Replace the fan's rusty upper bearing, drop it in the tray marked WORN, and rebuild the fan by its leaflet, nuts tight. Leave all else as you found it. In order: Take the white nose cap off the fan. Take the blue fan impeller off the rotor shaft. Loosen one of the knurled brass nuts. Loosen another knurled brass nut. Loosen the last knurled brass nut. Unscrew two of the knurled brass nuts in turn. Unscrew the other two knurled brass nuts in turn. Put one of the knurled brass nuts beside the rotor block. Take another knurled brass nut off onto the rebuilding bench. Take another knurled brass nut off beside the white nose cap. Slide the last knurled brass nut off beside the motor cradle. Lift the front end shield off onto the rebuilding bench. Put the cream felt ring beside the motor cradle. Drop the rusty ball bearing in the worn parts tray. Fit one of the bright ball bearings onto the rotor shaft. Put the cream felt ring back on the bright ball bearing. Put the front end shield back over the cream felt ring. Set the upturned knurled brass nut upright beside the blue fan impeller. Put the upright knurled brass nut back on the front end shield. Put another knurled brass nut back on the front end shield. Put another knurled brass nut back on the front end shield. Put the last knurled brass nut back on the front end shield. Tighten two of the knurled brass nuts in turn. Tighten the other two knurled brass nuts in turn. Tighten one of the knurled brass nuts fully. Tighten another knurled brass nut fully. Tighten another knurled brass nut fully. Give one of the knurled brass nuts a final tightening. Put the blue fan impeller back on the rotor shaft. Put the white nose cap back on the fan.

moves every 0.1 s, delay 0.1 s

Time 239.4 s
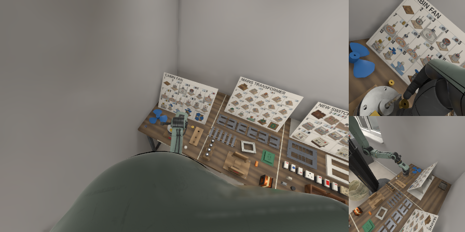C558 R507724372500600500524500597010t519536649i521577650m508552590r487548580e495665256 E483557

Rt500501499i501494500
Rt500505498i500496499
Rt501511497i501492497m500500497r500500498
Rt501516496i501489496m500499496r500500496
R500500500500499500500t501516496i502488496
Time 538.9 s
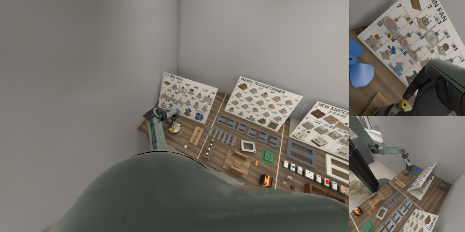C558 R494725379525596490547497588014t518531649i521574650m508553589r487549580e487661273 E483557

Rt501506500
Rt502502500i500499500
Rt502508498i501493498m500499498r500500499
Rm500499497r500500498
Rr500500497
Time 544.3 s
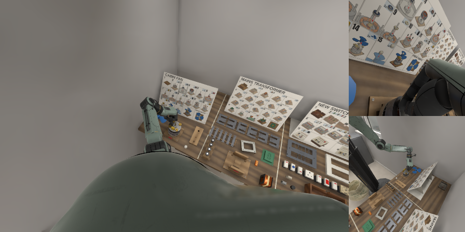C558 R494725380515596477590496544000t511553645i525550644m508552582r486549573e481650295 E483557

R499501500t512526489i503487492m500500496r500500497
R499500500t512527488i503486491m500500496
R499500500m500500496r500500497
R499499501t512525489i503486492m500500496r500500497
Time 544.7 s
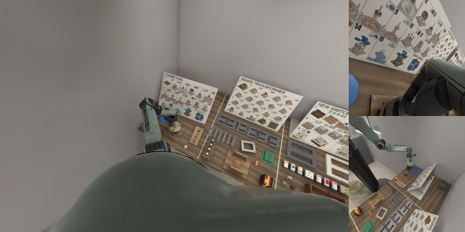C558 R492725379515596477590496544000t511554645i525549644m508552584r486548575e480650295 E483557

R498499501r500501497
R498498501m500500496r500501497
R499496501t512525489m500500496r500501497
R500493502r500501497
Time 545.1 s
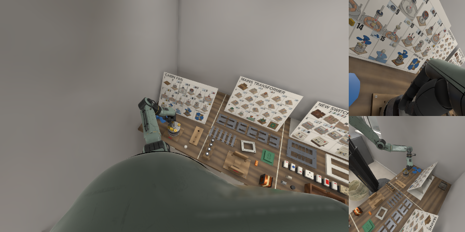C558 R491725379515596477590496544000t511555645i525548644m508552580r486549572e479650295 E483557

R501492502t512519492i502491495m500501497
R501491500r500501498
R500490499t511518492i502491494m500501499r500501499
R499493500i502489493r500501499
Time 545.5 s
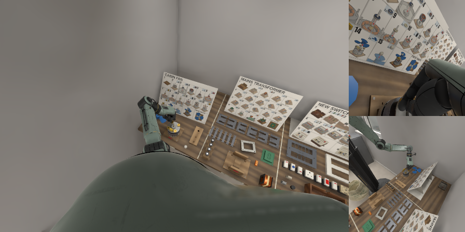C558 R491722379515596477590496544000t511559643i525547643m508554577r486550569e479650294 E483557

Rt511519491
R500500500t511519491i502489493
Rm500500499
R500500499500498500500i502489494
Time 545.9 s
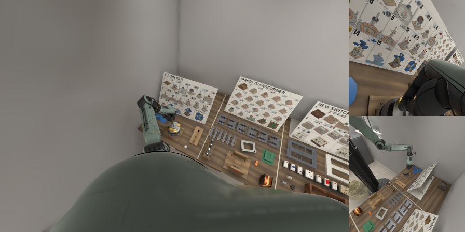C558 R491720379515596477590496544000t512560643i526546642m508554576r486551568e479650294 E483557

R499499497500492499500t510510497i500498499m500500502r500499503
R497499493499485497500t509495503i498512505m500498508r500499506
R496499489500479495500t507483505i496523507m500498511r500497511
R495499487500474494500t508486505i496520507m500499506
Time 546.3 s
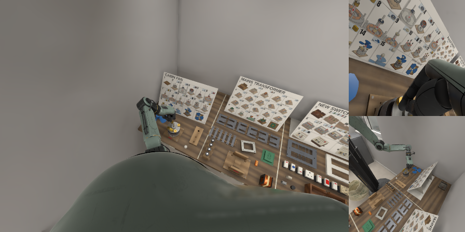C558 R490720378520596478584495554000t511559644i525548643m508554578r486550570e480653288 E483557

R496500486500472494500t508484505i496521507m500500503r500499506
R496500486500472494500t509488504i497516505m500500504
R496500485500472494500t509485504i497519505
R496500486500473494500t508493502i498511503
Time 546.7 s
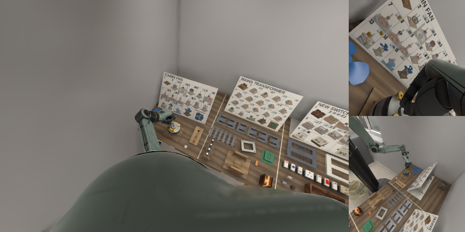C558 R489719373535593489554489583000t511550646i523559647m508553586r486548579e484661270 E483557

R497500487500474494500t502495501i499505501
R498501489500478495500t500494500i499506500
R499506493500487498500t500492500i499508500
R500509497
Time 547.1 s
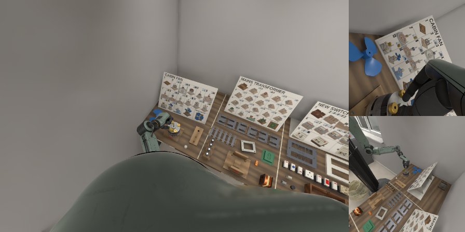C558 R488719368545589505518486597004t519539649i521573650m508553590r486549580e490665254 E483557

R500506500
hold
R500500500500500500500
hold
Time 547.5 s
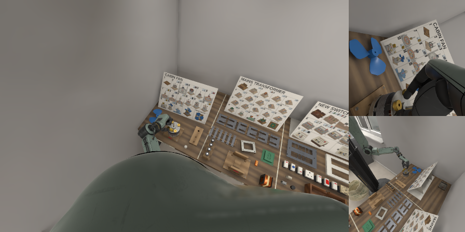C558 R488721367545589506514486598013t519534648i520579650m508553590r486549580e490665252 E483557

R500501499
R500504500
R500508500
R500509500
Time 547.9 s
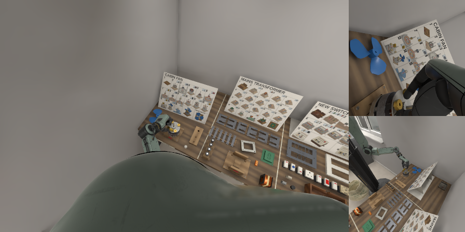C558 R488722367545589506514486598013t519534648i520579650m508553590r486549580e490665252 E483557

R500508500t500502500i500498500
R500505500t500505500i500495500
Rt500501500
Ri501495500
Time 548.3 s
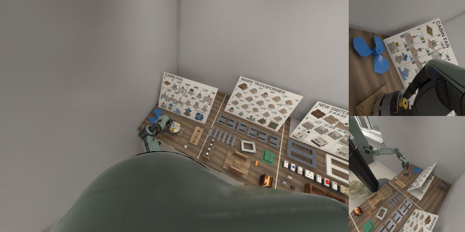C558 R488725367545589506514486598012t519534649i520577650m508553590r486549580e490665252 E483557

Rt501502499i501498499
Rt501508498i501493498m500500498r500500499
Rm500500497r500500498
Rr500500497
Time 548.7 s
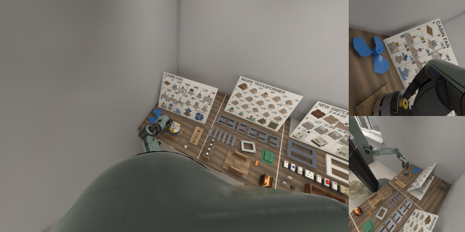C558 R488725367545589506514486598010t519535648i521575650m508553589r486549579e490665252 E483557

Rm500500498
Rt501507499i501493498m500500498r500500498
R501501500500503500500t501508499i501492498m500500498
R500501501500512500500t501509498i502491497m500500498r500501498
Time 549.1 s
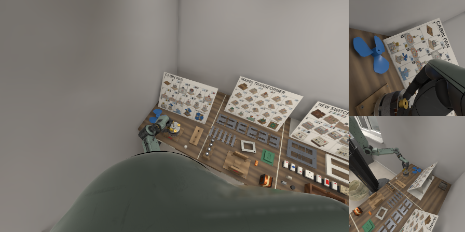C558 R488725367545589506514486598008t519537648i521574650m508553586r486549577e490665252 E483557

R500501502500521500500t501510498i502489497
R500501503500525499500t501510497i502488496m500500498
R500501503500525499500
R500501502499525500500t503513496i501487496m500500498r500500498
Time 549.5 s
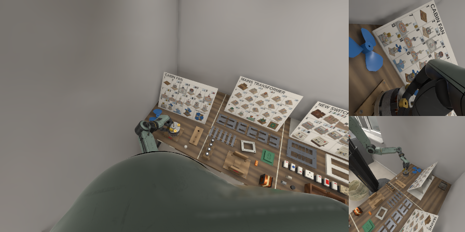C558 R488725367545589494540486591006t518538648i522573650m508553584r486550575e486663262 E483557

R501500502499526500500t505515496
R501500502499526500500i502486496
R500500503500525500500t506516496i503485496m500500499
R500500503500526500500t506517495i502484495r500500499
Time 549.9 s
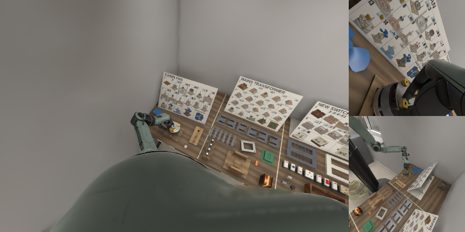C558 R488726367539589477571486569006t517538648i521572649m508553582r486550573e478658279 E483557

R500501502499523500500t507519495i502484495m500500499
R501501501499514500500t507519494i502483494m500500499
Rt508520494i503482494m500500498r500501499
Rt508521493i503481493
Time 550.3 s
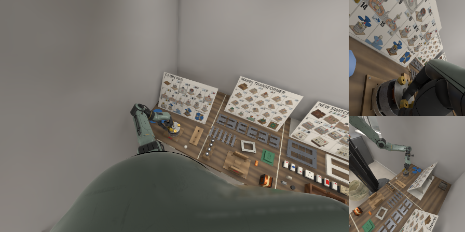C558 R488725367531589466589485544006t516538648i521572650m508553581r486550572e474649293 E483557

Rt508522493r500501499
R500501499500498501500t508523492i503480492m500500499r500500499
R499501498499488501500t508524492i503479492
R499501497499478500500t509525491i504478491m500500499r500500499
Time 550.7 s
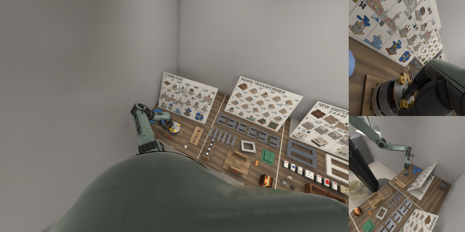C558 R488725368531589467589486544005t517538648i522572650m508553580r486551571e474649293 E483557

R499500497500477500500t505517495i502485495
R500500498501486500500t499504499i500496499
Rt496499500i499499500m500500501r500500501
Rt496498500i500499500
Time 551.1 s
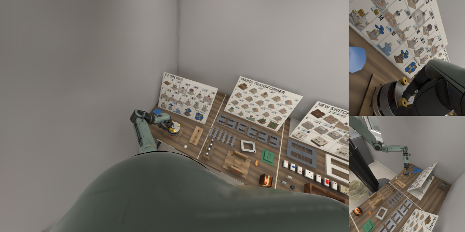C558 R488725367539589476573486566006t521539648i522574650m508553579r486551570e478657281 E483557

R501501500500499500500i500500499
Rt499499500
Rt499497500i500504500
Rt499496500i500504500
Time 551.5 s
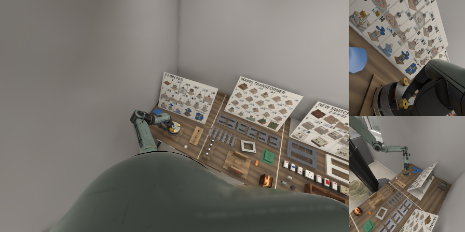C558 R488725367539589476573486567009t518536648i522574650m508553580r486551571e478657280 E483557

Rt499497500
Rt500499500i499504501
R500500500500496500500t500501500i499505501
R500499499500485500500
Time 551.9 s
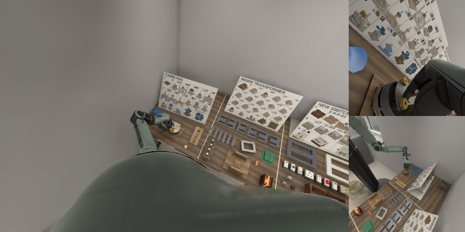C558 R488726367539589476573486567013t517532648i522575649m508553580r486551571e478657280 E483557

R500498499500475501500
R500499497500471500500
R500500497501470500500m500500502r500499502
R500501497501469500500t501500500i499500500m500501504r500498505
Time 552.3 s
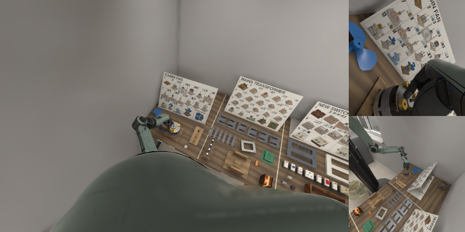C558 R488725367545589489548487587014t517533648i521579650m508553580r486551571e484662266 E483557

R500501498501473500500t502503500i499498500m500499509r500498508
R500501499501485500500t502505500i500496500
Rt501500500i500495500r500500504
Ri501495500
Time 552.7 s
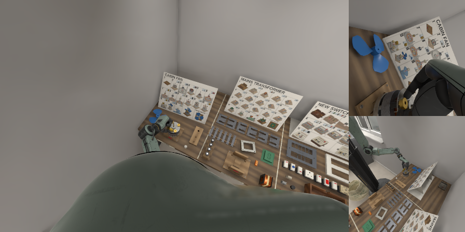C558 R488725367546589506515486598012t519534649i520578650m508552588r487548578e490665253 E483557

Ri501495500
Rt501507499i500496499
Rt502510498i501495498m500500498r500500498
Rt502511498i501494498m500500497r500500497
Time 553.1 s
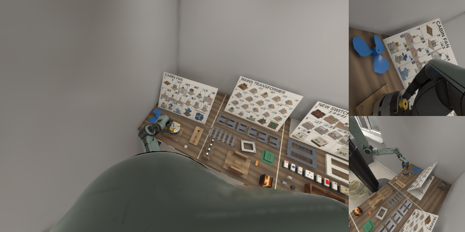C558 R488725367546589506514486598011t519533649i521574650m508552589r486549580e490665252 E483557

Rt501510498i501492498m500500497r500500497
Rt501510498i501491498m500500497r500501497
R500501501500503500500t501510498i502490497m500500497
R501501502500512501500t501512497i502488496r500501498
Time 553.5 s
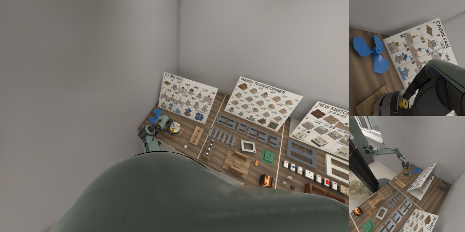C558 R488725367546589506514486598008t520537648i521574650m508552586r486549576e490665253 E483557

R500502502500521501500t501512497i502487496r500500498
R500501503500525500500t501513496m500500499
R500501503500526499500t503514496i502486496m500500498
R500501502499526499500t504516496r500500499
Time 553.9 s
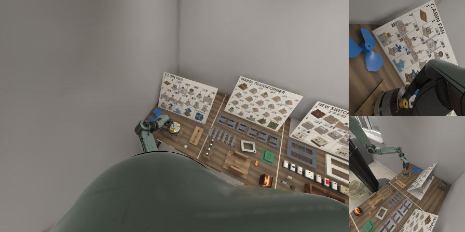C558 R488726367545589494540486590006t518538648i521572650m508552584r486549574e485663262 E483557

R501501502499526500500t506517495i502486495
R501501502499525500500
R501501502499525500500t507519494i502484494m500501499r500500499
R501501502499526500500
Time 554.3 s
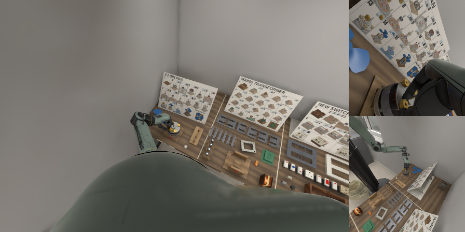C558 R488726367539589477572486568005t516538648i522572649m508552582r486549573e478657279 E483557

R501500502499523500500t508521494i503483494m500500498r500501499
R501500501500513500500t508522493i503482494r500501499
Rt509523493i503481494r500501499
R500500499t510524492i503480493r500500499
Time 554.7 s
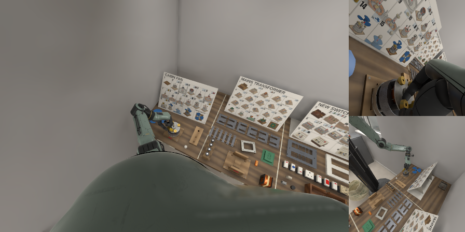C558 R488726367531589466589485543005t515538648i522571649m509553580r486550572e474649294 E483557

hold
R500501499499497501500t510526491i503478492m500501499r500500499
R499501498499487501500
R499501497500477500500t510528490i503477491m500501498r500501499
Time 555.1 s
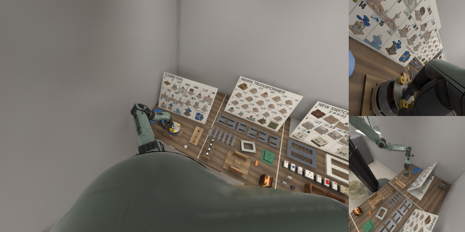C558 R488725368531589467588486545005t516538648i522571650m509553580r486550571e474649293 E483557

R499500497500477500500t506517495i502485495m500500499r500500499
R500500498500488500500t499503499i501497499m500499501r500500501
Rt496499500i500499500r500499501
R500501500500499500500t496498500i500499499
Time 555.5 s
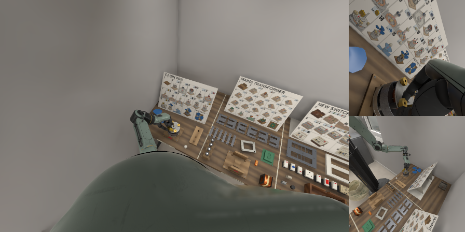C558 R488725367539589476573486567006t521538648i522573650m509553578r486551570e478657281 E483557

Ri500500499
Rt499499500
Rt499496500i500503500
Ri500503500
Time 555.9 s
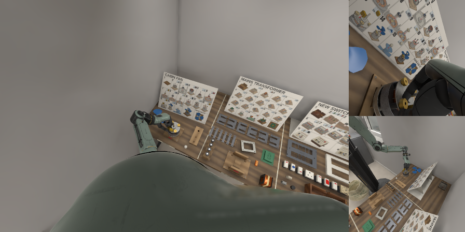C558 R488725367539589476573486567008t517536648i522574650m509553580r486550571e478657280 E483557

Rt500497500i500504500
hold
R501500500500495500500
R500499500500484500500
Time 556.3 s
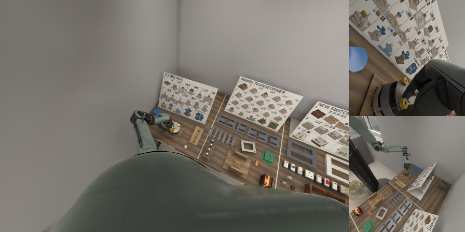C558 R488725367539589476573486567013t517532648i522576649m509553580r486550571e478657280 E483557

R500499498501474500500i499504501
R500499497501470500500i499501501m500500502r500500502
R500499497500470500500t502500500m500500506r500499505
R500501497500470501500i499500500m499500507r500499506
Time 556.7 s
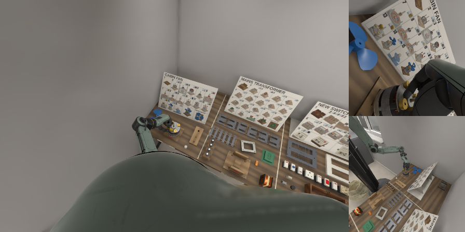C558 R488725367545589490546486588014t517533648i521579650m509553580r486550571e484663265 E483557

R500502498501475501500t502503500i499498500m499500508r500499507
R500501499501487500500t502505500i500495500
R500500500501496500500t501500500
Ri501494500
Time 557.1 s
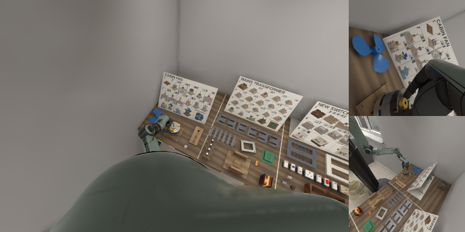C558 R488725367546589505515487598012t519534649i521577650m508552589r487549579e490665253 E483557

Rt500502499i500498499
Rt501509498i501493498m500500498r500500498
Rt501511498i501493497m500500497r500500497
Ri501492498m500500496r500500496
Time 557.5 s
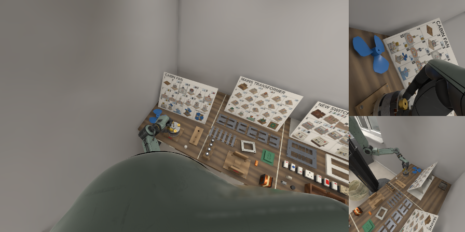C558 R488725367545589506514486598010t519534648i521574650m508552589r487549579e490665252 E483557

Rt500509498i501491497m500500496
Rt500509498i501490497r500500498
R500501501500504500500t501510498i502488497m500500498r500501498
R500501502500514500500t501512497i502488496m500500498
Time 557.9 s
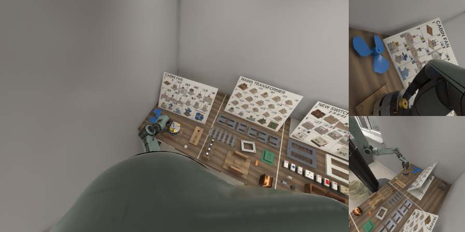C558 R488725367545589506514486598008t520536648i521574650m508553585r487549576e490665252 E483557

R500502502500522500500t501513497i502487496
R499501503500525500500t501513496i502485495m500500498r500500499
R500501502500525500500t503515496
R500501502500525500500
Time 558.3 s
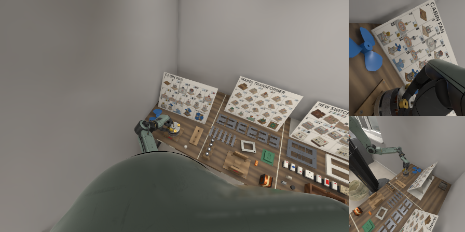C558 R488726367545589493542486590006t517537648i521572649m508553583r487550574e485663263 E483557

R501500501499526500500t507517495i503484495m500500499r500500499
R501500501499526500500t508518495r500500498
R501501502499526500500t508519494i502482494m500500498
R501501502499526500500t509521494i502482494
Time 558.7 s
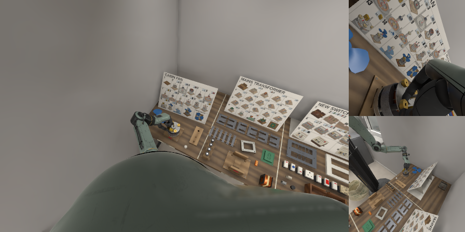C558 R488725367539589477573486567006t515537648i522572649m508553582r487550573e478657279 E483557

R501501501499522500500
R500500501499511500500t510523493i503481493m500500499r500501499
Rt509524492i503480492
Ri503479492m500500499r500501499
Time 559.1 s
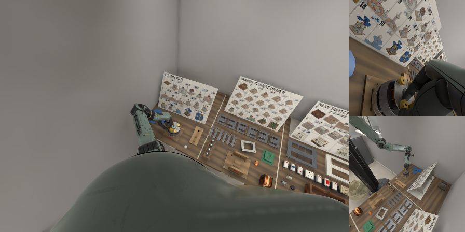C558 R488725367531589466589486544006t516538648i522571650m508553580r487550571e474649293 E483557

R500500499500501501500t510525491i504478491m500500499
Rt509526491i504477491r500500499
Rt509527490i504476490m500500499
R500501499500496500500t509528490i504475490m500500498r500500499
